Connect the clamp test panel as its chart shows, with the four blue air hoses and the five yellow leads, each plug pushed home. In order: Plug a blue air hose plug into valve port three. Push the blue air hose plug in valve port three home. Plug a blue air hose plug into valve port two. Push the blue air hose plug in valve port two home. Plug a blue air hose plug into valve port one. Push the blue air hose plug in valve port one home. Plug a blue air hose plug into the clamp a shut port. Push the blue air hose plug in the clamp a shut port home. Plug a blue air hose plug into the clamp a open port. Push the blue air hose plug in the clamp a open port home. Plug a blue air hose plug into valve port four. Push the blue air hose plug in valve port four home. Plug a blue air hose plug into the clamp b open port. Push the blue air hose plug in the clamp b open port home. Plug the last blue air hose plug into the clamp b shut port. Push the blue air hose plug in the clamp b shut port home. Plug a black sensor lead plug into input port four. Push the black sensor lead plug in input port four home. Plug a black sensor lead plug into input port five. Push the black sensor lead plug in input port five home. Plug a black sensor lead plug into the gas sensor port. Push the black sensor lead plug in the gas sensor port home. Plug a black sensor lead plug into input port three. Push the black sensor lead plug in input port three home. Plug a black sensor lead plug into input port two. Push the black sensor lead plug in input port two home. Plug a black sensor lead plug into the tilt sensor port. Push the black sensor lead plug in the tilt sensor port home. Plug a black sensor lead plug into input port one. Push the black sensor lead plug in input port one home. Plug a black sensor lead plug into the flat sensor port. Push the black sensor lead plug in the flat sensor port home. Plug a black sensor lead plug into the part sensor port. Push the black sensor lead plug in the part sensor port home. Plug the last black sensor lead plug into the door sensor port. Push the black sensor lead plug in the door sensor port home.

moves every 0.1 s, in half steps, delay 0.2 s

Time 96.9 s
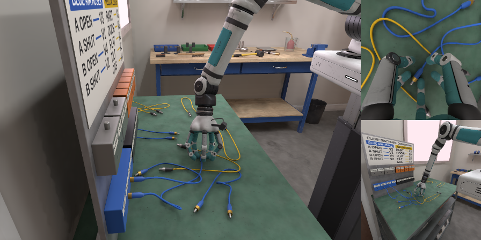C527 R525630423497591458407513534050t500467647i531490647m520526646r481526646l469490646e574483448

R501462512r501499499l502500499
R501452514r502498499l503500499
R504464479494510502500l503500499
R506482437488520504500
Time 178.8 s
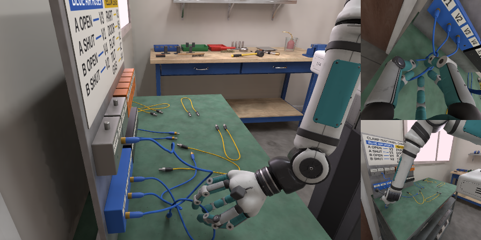C527 R518615347419559505515512598032t500477647i524492647m514520647r486520647l476493647e601489382

Rt500505500i495501500m497496500r503496500l505502500
Rt500505500i495501500m497496500r503496500l505502500
Rt500505500i495502500m497496500r503496500l505502500
Rt500505500i495502500m497496500r503496500l505502500
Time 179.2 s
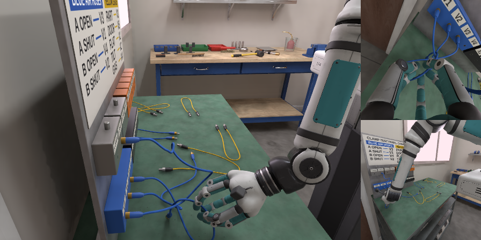C527 R518615347419559505515512598019t500484647i518494647m511515647r489515647l482494647e601489382

Rt500505500i494502500m497495500r503495500l505502500
Rt500505500i494502500m497495500r503495500l506502500
Rt500505499i493503498m497494499r504495499l506502499
Rt500506500i491504498m496493499r505494500l507502499
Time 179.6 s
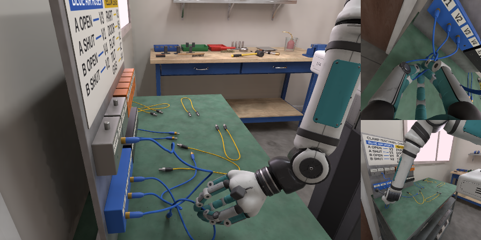C527 R518615347419559505515512598009t500490647i515494648m508512648r492511647l487496648e601489382

Rt500506499i490505500m495492501r505493501l509503501
Rt500507499i492504499m495491500r505492500l510502500
Rt500508499i495503496m498496497r506491498l507502498
Rt500511496i485506492m492488492r508489493l515505492
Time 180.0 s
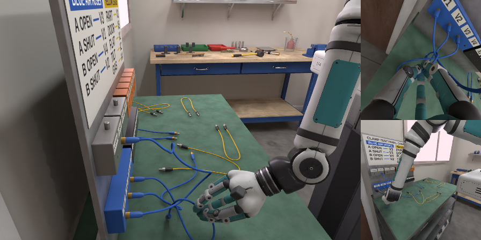C527 R518615347419559505515512598004t500492649i514494652m507510652r494509651l488496652e601489382

Rt500520487i466512482m481473481r519474482l532511481
Rt500529477i453516469m472461468r526463467l545515466
Rt500532474i450517462m470458462r527461462l547516461
Ri452516460m471461461r526463463
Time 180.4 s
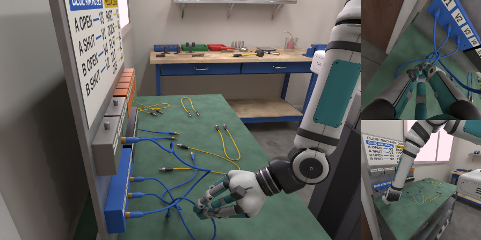C527 R518615347419559505515512598000t500494649i511496652m506508651r497506650l492497651e601489382

hold
hold
R510494503
R519490505r526463463
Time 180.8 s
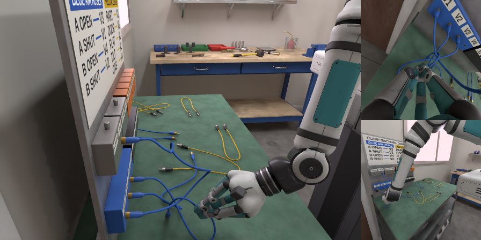C527 R518616347419559505515512598000t500494649i509496652m506505651r498504649l492497651e601489382

R533488507
R543484507i453517460m470462461l546516461
R552482508
R550480509
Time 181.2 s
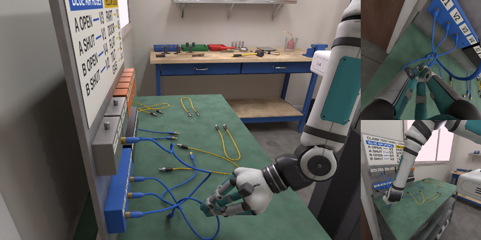C527 R523614348419559505514512598000t500494649i509496652m506506651r498504650l492497651e603487382

R535488506
R515494503
hold
hold
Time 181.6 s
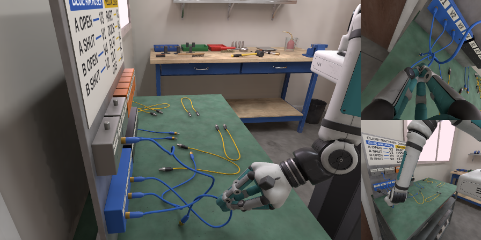C527 R532611349419559505514512598000t500494649i509496652m506506651r498504650l492497651e607481381

hold
hold
hold
hold
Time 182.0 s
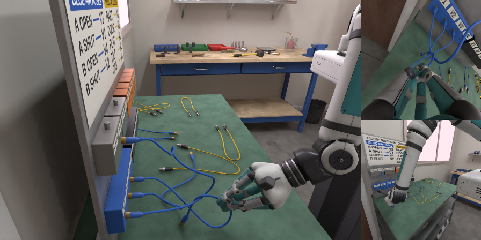C527 R532611349419559505515512598000t500494649i509496652m506506651r498504650l492497651e607481381

hold
hold
hold
hold
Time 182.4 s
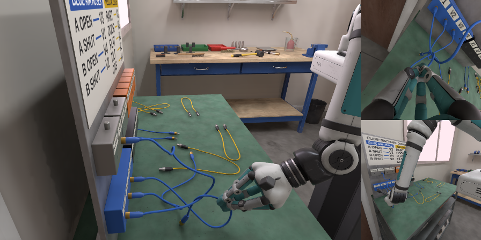C527 R532611349419559505515512598000t500494649i509496652m506506651r498505650l492497651e607481381

hold
hold
hold
R506484498
R508472494
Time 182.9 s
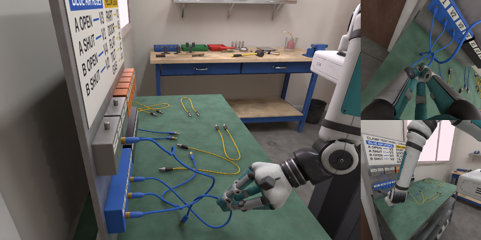C527 R532611349419559505515512598000t500494649i509496652m506506651r498505650l492497651e607481381

R508462491
R508456491
R510450490
R510450490
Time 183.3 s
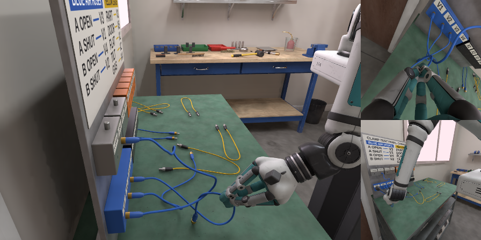C527 R533605347419559505515512598000t500494649i509496652m506506651r498505650l492497651e609478381

R510446490
R507442489
R507440489
R507440489
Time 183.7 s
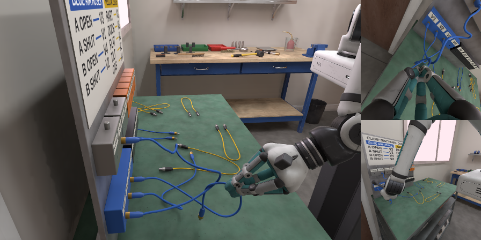C527 R535594345419559505515512598000t500494649i509496652m506506651r498505650l492497651e613470384

R508444491
R511452494
R519464498
R527476502
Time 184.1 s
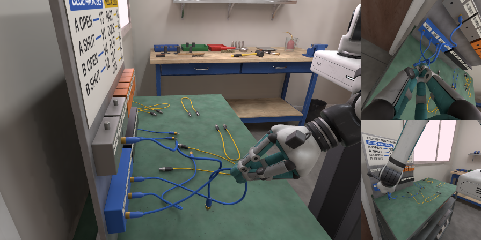C527 R536582342419559505515512598000t500494649i509496652m506506651r498505650l492497651e617462388

R531484504
R531490504
R522492503
hold
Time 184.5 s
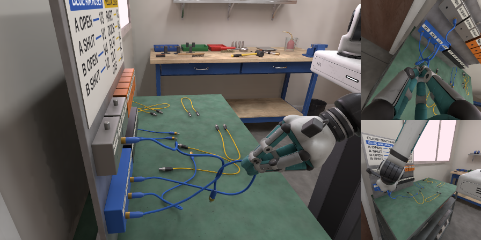C527 R541578342419559505515512598000t500494649i509496652m506506651r498505650l492497651e621457390

R504498502
hold
hold
hold
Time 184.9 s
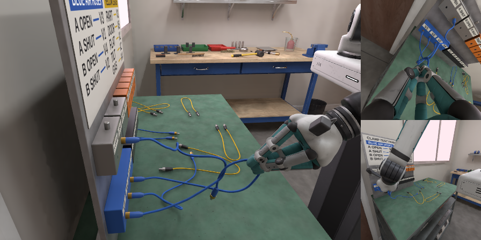C527 R543577342419559505515512598000t500494649i509496652m506506651r498505650l492497651e623456390

hold
R506510511500500497500
R512524519501500494500
R514532525501500494500
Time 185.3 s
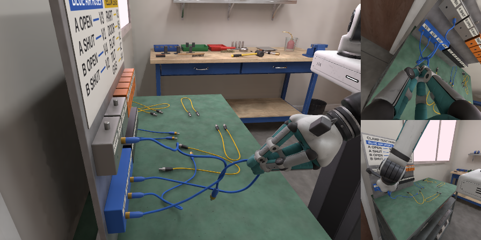C527 R543577342419559505515512598000t500494649i509496652m506506651r498505650l492497651e623457390

R517536528501500494500
R517544532499500493500
R517548535499500493500
R518550536501500492500
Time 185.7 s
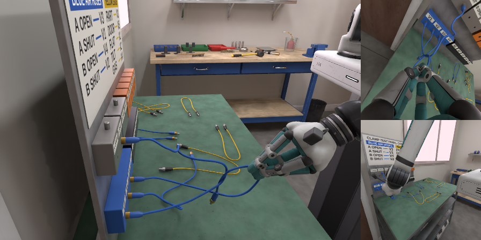C527 R546586347422563505515510598000t500494649i509496652m506506651r498505650l492497651e622458389

R520552535501500492500
R518552536501500492500
R518552536500500490500
R517550535501500489500
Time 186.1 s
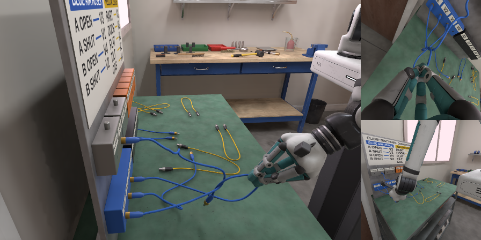C527 R550598355426567506516509598000t500494649i509496652m506506651r498505650l492497651e619462387

R516548533501500489500
R516546530500500490500
R514542527501500492500
R512536521501500492500
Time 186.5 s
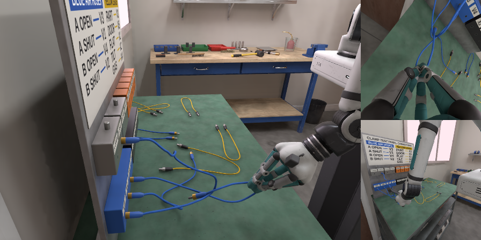C527 R553609362432573506516507598000t500494649i509496652m506506651r498505650l492497651e615466386

R508526517499500493500
R506514511
R504506505
hold
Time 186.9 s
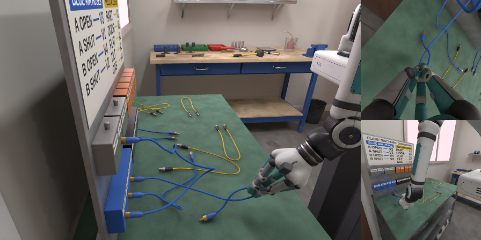C527 R555617366436576507517505598000t500494649i509496652m506506651r498505650l492497651e612470385

hold
hold
hold
hold
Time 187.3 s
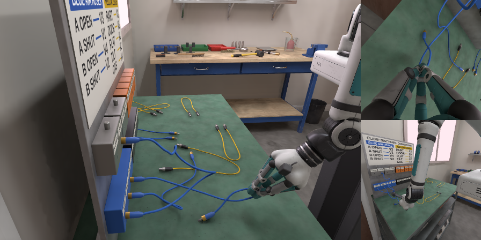C527 R555617366436576506517506598000t500494649i509496652m506506651r498505650l492497651e611471384

hold
hold
hold
hold
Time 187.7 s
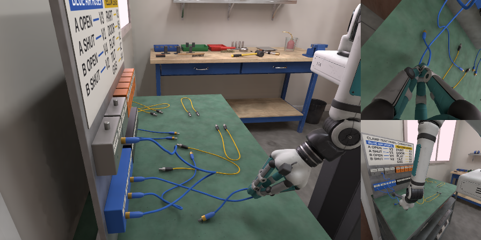C527 R555617366436576506517506598000t500494649i509496652m506506651r498505650l492497651e611471384

hold
hold
hold
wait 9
R498480501500496500500
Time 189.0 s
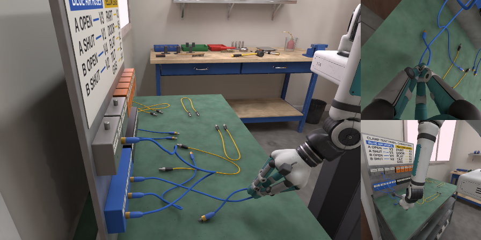C527 R555617366436576506517506598000t500494649i509496652m506506651r498505650l492497651e611471384

R494462502500492500500
R492452503500488500500
R494450505500486500500
R492448503500484500500
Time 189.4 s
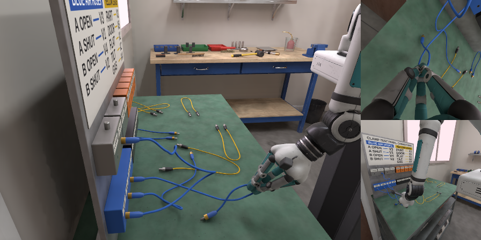C527 R554612366436576504513505599000t500494649i509496652m506506651r498505650l492497651e612468387

R492450503500484500500
R494454502500484500500
R496458501500482500500
R496466501500480500500
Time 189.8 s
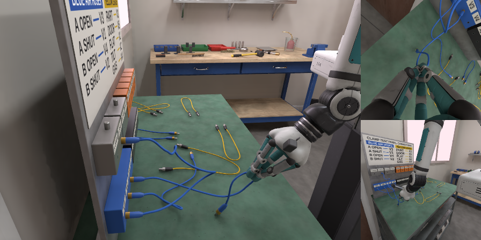C527 R552602366436577496501506600000t500494649i509496652m506506651r498505650l492497651e614458394

R494476499500478500500
R494482499500476500500
R496482498502474499500
R498482497500472497500
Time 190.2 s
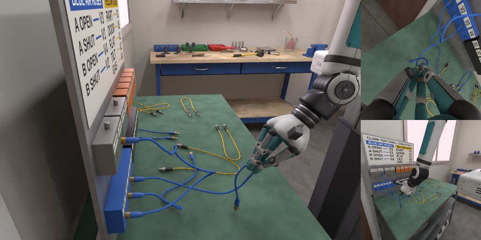C527 R551595365437577486485505599000t500494649i509496652m506506651r497504650l492497651e615452401

R498484497500470497500l546516461
R497486500502468496500l546516461
R498486497502466496500l546516461
R499490498503464498500l546516461
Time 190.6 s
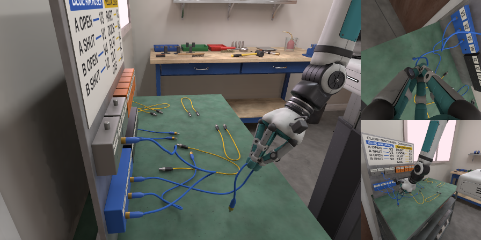C527 R550592364443578474464504593000t500494649i509496652m506506651r497504650l492497651e614449406

R499492498503464498500l546516461
R499492498503466498500l546516461
R498494501503468498500l546516461
R500496503503470498500l546516461
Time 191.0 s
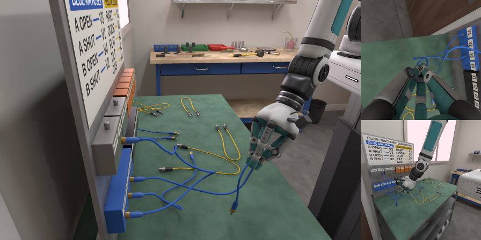C527 R550591363452580464444503582000t500494649i509496652m506506651r497504650l492497651e612448412

R500498503503470498500l546516461
R501500502503468498500l546516461
R501504504503466498500l546516461
R501508504504464499500l546516461
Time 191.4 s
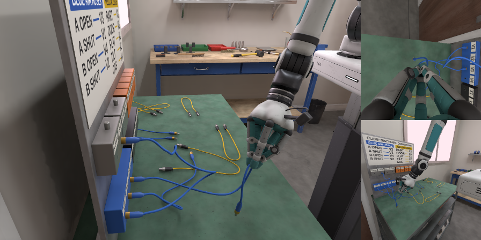C527 R549590362464582456424503565000t500494649i509496652m506506651r497504650l492497651e610447415

R502510506504462499500l546516461
R501512507504464499500l546516461
R502516509506468498500l546516461
R500518510506472498500l546516461
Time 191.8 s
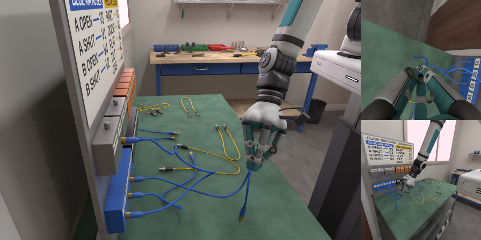C527 R549593363478584451410502543000t500494649i509495652m506506651r497504650l492497651e605449418

R500522513506476501500l546516461
R498528524506484501500l546516461
R497534535507490499500l546516461
R496542546507494499500l546516461
